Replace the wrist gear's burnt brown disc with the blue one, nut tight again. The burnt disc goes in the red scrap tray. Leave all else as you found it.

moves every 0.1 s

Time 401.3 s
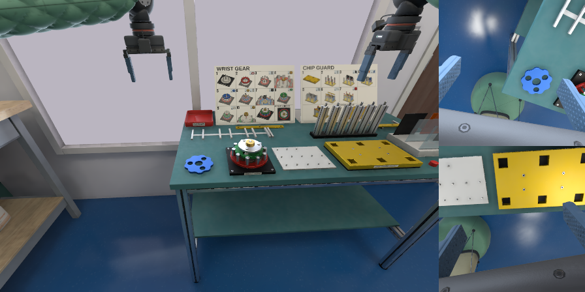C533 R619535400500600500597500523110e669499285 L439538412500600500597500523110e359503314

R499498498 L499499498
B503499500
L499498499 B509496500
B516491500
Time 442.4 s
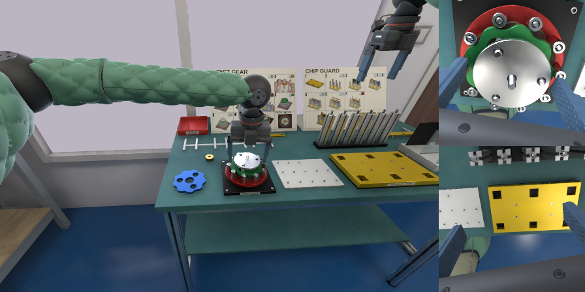C533 R618535400500600500597500523110e668499285 L517591367500600499600500494096e394523341

hold
hold
L500498498500500500474
hold
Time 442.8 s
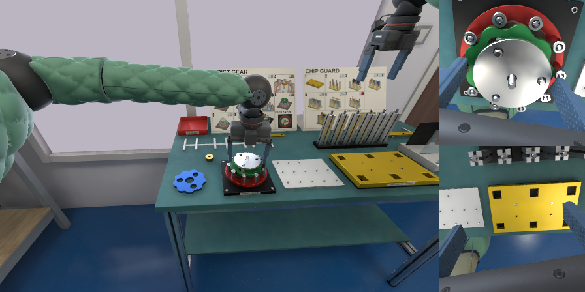C533 R618535400500600500597500523110e668499285 L517591366500600499600500493094e394522341

hold
hold
hold
hold
L499492499
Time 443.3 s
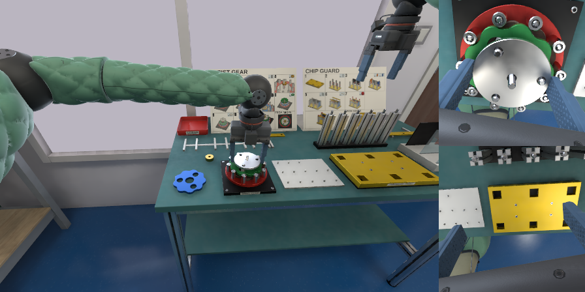C533 R618535400500600500597500523110e668499285 L517590366500600499600500493083e394522341

L499485499
L499477499
L500474501500501500500
L503475515500507500500
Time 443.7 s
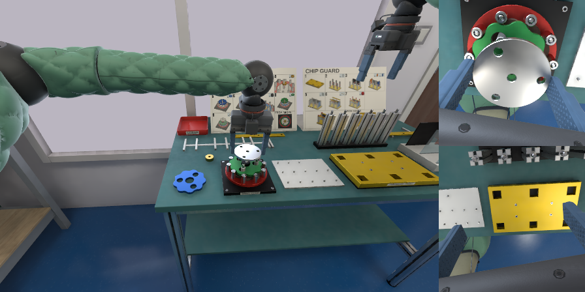C533 R618535400500600500597500523110e668499285 L518581368500600499600500491083e394519340

L505480530500513500500e516501505
L507491538500516500500e520507508
L508499542501518500500e523514511
L508504542501518500500e525518512
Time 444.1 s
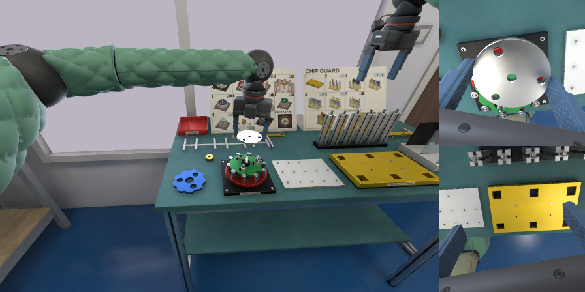C533 R618536400500600500597500523110e668499285 L521579385500600499594500467083e400521342

L507505542501518500500e525518511
L508506543501518500500e526518510
L508509542501518500500e530519511
L508517541501518500500e529522510
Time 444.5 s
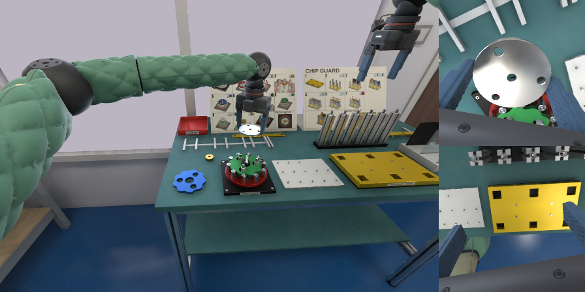C533 R618535400500600500597500523110e668499285 L524582403499600499582500443083e410527346

L507524539501517500500e530525510
L505534531501513500500e525528509
L504538520501509500500e519528507
L502535509501505500500
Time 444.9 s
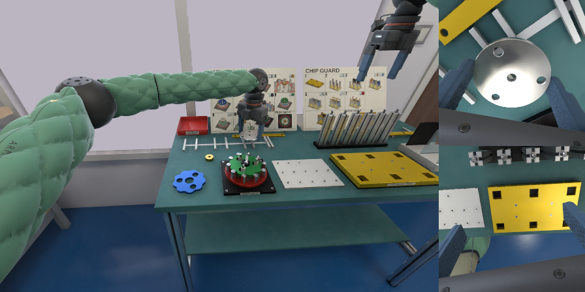C533 R618536400500600500597500523110e668499284 L527597415499600499571500430083e418536349

L500527502
L499516499
L499509499501500499516
hold
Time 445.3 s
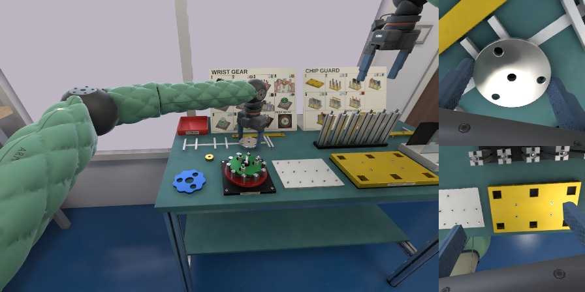C533 R618535400500600500597500523110e668499284 L526604416500600500571500429095e418541350

L499500499500500500500
hold
hold
hold
L500490499
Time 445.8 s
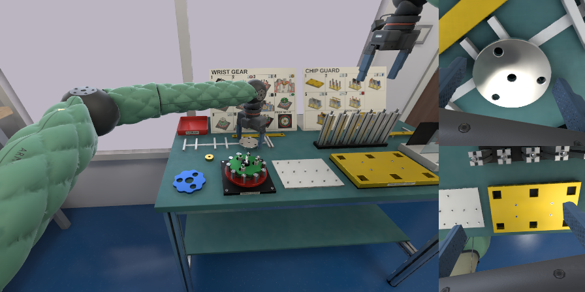C533 R618535400500600500597500523110e668499284 L526605416499600500571500429099e418542350

L499480498
L499466495500502500500e507486499
L497457490500504500500e502480497
L495457478500509500500e494482496
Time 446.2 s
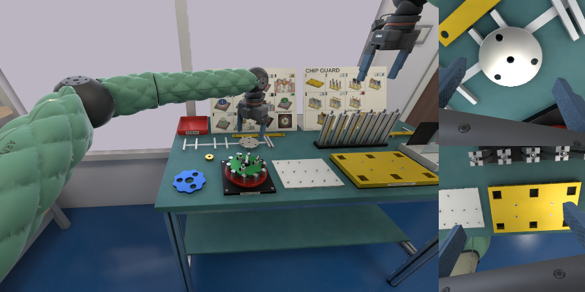C533 R618535400500600500597500523110e668499284 L526592414500600500569500427099e417534349

L493464465500514500512e486486495
L492476458500516500500e483491495
L491484455500518500500e480495495
L491490455499519500500e481500496
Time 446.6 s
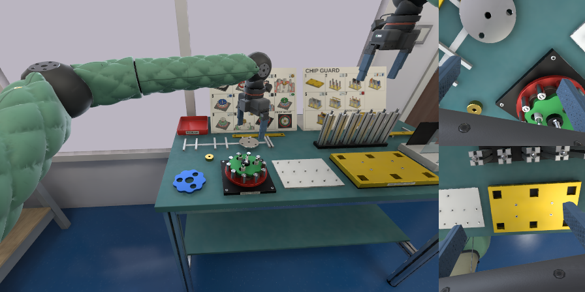C533 R618535400500600500597500523110e668499285 L523581398500600501550501413110e407528346

L491493455499519500500e484502497
L491495454499519500500e484504497
L491495453499519500500e485503497
L490500454500519500500
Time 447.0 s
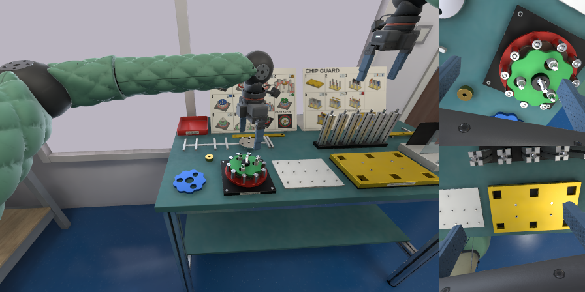C533 R618536400500600500597500523110e668499285 L520579379500600500524500403110e398527343

L491507457500517500500
L494520471499511501500
L497529487499505501500
L499526496
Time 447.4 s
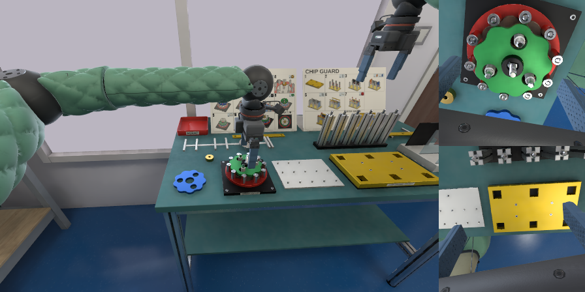C533 R618536400500600500597500523110e668499285 L517587367499600501506501400110e393532343

L500516498e503510503
L500506498
L499500498
hold
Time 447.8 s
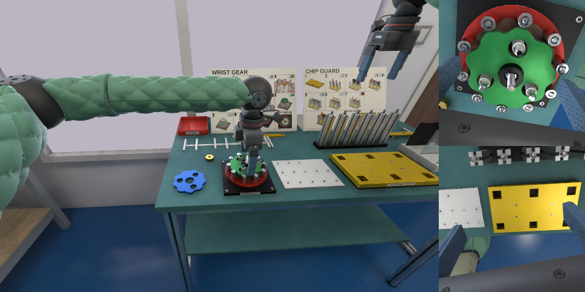C533 R618536400500600500597500523110e668499285 L517591366499600500506500400110e393534343

hold
hold
L500500499
L500502499
